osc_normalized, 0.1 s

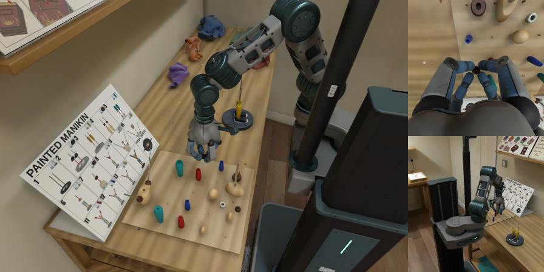R -72 479 90, 0 0 -100, -69 73 0, 16, tips 0 -17 158, 20 0 157, 0 18 158, -21 0 157. Base. Camera -670 307 758, 70 20 -68, 28 -96 0

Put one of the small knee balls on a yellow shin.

[-0.060, 0.002, -0.001, 0.000, 0.000, 0.000, 0.84, 0.000, 0.000, 0.000, 0.000, 0.000, 0.000, 0.000, 0.000, 0.000, 0.000, 0.000, 0.000, 0.000, 0.000, 0.000]
